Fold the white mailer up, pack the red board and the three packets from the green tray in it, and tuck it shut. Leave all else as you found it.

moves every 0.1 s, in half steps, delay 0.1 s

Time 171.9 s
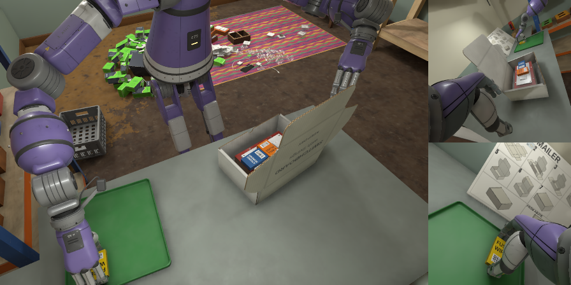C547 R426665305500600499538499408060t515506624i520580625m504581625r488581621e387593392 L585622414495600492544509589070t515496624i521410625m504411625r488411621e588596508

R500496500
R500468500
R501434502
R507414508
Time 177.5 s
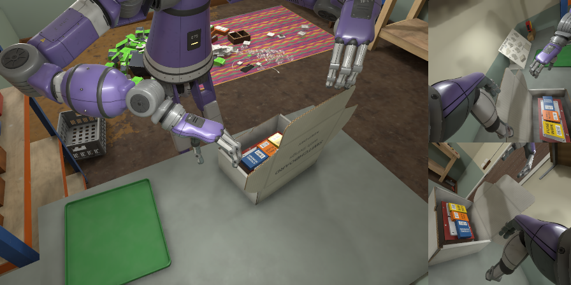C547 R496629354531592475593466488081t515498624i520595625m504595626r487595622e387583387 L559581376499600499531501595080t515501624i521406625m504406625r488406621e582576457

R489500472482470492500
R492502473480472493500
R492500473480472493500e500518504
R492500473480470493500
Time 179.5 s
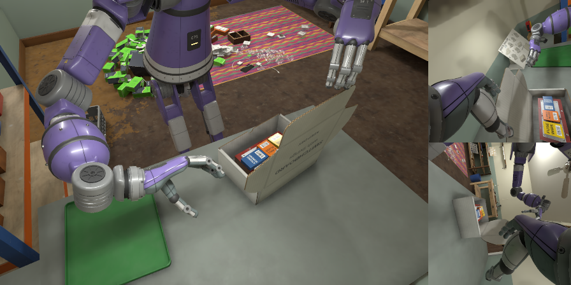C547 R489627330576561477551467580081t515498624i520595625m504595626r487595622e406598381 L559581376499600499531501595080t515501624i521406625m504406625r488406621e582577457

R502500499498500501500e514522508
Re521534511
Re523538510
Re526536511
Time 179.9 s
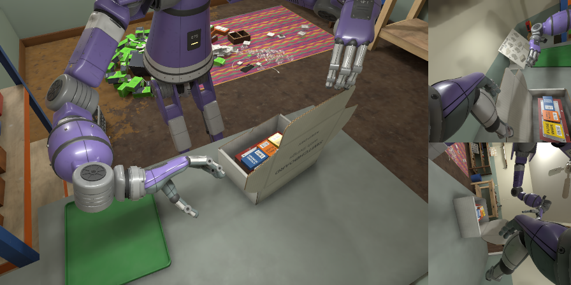C547 R490626330575561476551468580081t515498624i520595625m504595626r487595622e409604383 L559581376499600499531501595080t515501624i521406625m504406625r488406621e582577457

Re532536511
Re534532510
R500502500e539530511
Re538528509
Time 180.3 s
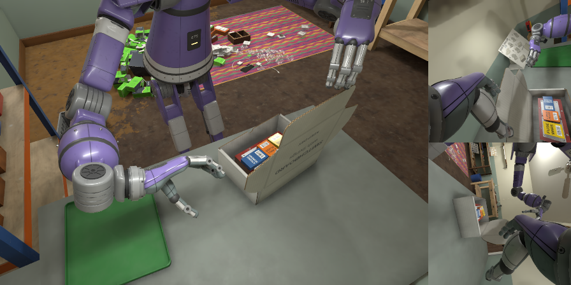C547 R490627330576561476551468580081t515498624i520595625m504595626r487595622e417612386 L559581376499600500531501595080t515501624i521406625m504406625r488406621e582576457

hold
hold
hold
hold
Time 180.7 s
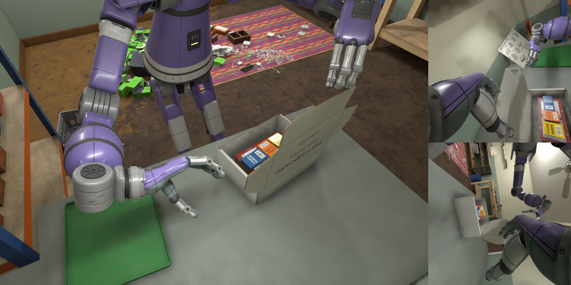C547 R490627330575561476551468580081t515498624i520595625m504595626r487595622e419614386 L559581376499600499531501595080t515501624i521406625m504406625r488406621e582577457

hold
R512500491t500501500 L500510496
R525500482 L499516492500502500500
R532500477 L500520494
R532502477 L497516499
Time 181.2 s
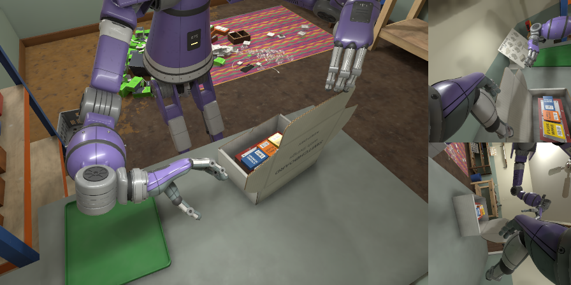C547 R493627327575561476551468580081t515499624i520595625m504595626r487595622e424611384 L559583375499600500532501595080t515501624i521406625m504406625r488406621e582578457

R530500478500502500500 L496514506
R529500480 L493512509
R516500487 L489514515
L486518518
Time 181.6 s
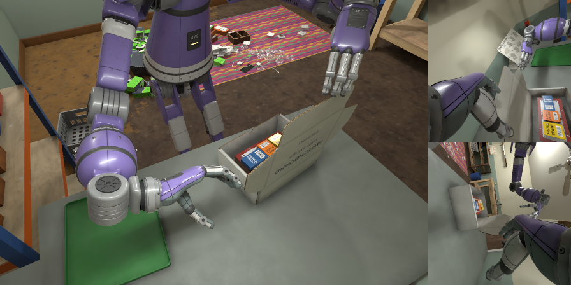C547 R499627323575561476551468580080t515499624i520595625m504595626r487595622e430608380 L558585376499600498532502595080t515501624i521406625m504406625r488406621e582580459

L482522524
L479526528
R501500497 L478536530
L476548533m500499503
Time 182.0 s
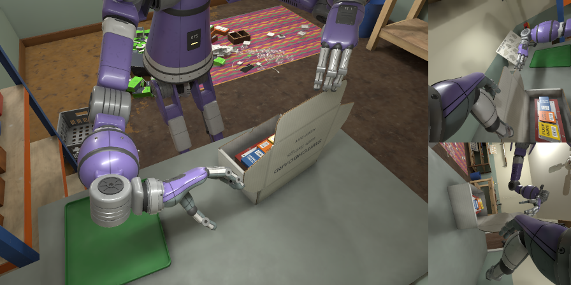C547 R499627323575561476552468580080t515499624i520595625m504595626r487595622e430608380 L554586381499600495532505595080t515501624i521406625m504406623r488406621e584583463

L480560531
L482572526
L486564518m500498503
L489558515
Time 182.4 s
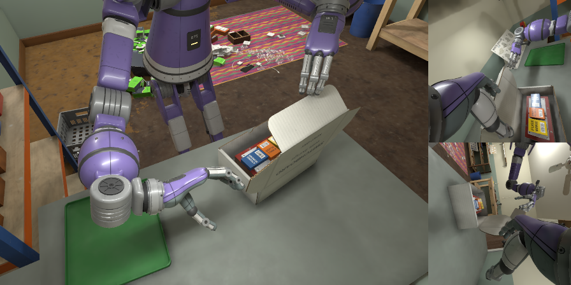C547 R499627323575561476552468579080t515499624i520595625m504595626r487595622e430608380 L550595387499600497532503595080t515501624i521406625m504406625r488406621e585588467

L495558509
L500556500
L504556494
L507552491m500498500
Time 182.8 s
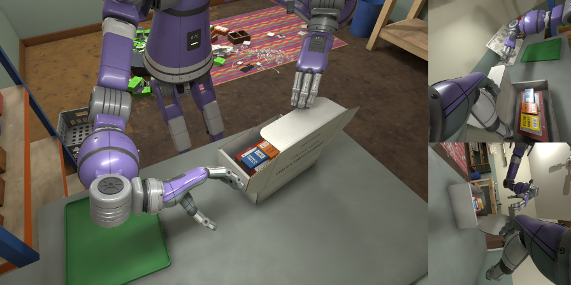C547 R499627322575561476552468580080t515499624i520595625m504595626r487595622e430608380 L548607389499600499532502595080t515501624i521406625m504406627r488406621e584595472

L508548488m500498499
L507536491
L492502514500500500500m500501499r499499501e506496510
L482464541497502497500m500501499
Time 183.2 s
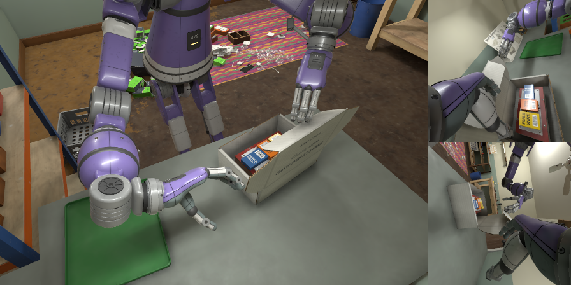C547 R499627322575561476552468579080t515499624i520595625m504595626r487595622e430608380 L549615387499600499532502595081t515501624i521406625m504404626r488406621e584597474

L496454555487506494500
L516464558477510492500
L533482551472514489500
L543494543472516489500
